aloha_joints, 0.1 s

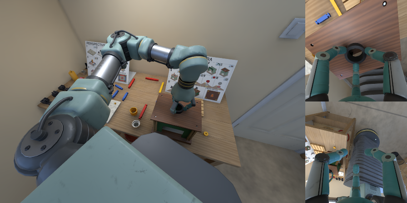R joints 4 124 -8 108 -68 89 -19, 336 -428 322, 0 29 -96, -100 0 0, 49, tips 0 -33 147, 28 16 147, -28 16 146. L joints 96 33 -88 123 -121 112 -13, 399 110 201, 2 1 -100, 39 -92 0, 49, tips 0 33 147, 30 -17 146, -25 -15 146. Torso joints 329. Base. Head 35 50. Camera 88 43 599, 52 37 -77, 57 -82 0
[1.673, 0.569, -1.536, 2.148, -2.118, 1.958, -0.230, 0.34, 0.000, 0.033, 0.147, 0.030, -0.017, 0.146, -0.025, -0.015, 0.146, 0.067, 2.156, -0.133, 1.886, -1.181, 1.555, -0.333, 0.35, 0.000, -0.033, 0.147, 0.028, 0.016, 0.147, -0.028, 0.016, 0.146, 0.329, 0.000, 0.000, 0.000, 0.611, 0.874]

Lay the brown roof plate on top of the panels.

[1.664, 0.572, -1.541, 2.151, -2.125, 1.952, -0.227, 0.24, 0.001, 0.010, 0.138, 0.003, 0.004, 0.132, -0.006, -0.004, 0.138, 0.067, 2.156, -0.133, 1.886, -1.181, 1.555, -0.333, 0.35, 0.000, -0.032, 0.147, 0.028, 0.016, 0.147, -0.028, 0.016, 0.146, 0.329, 0.000, 0.000, 0.000, 0.611, 0.874]
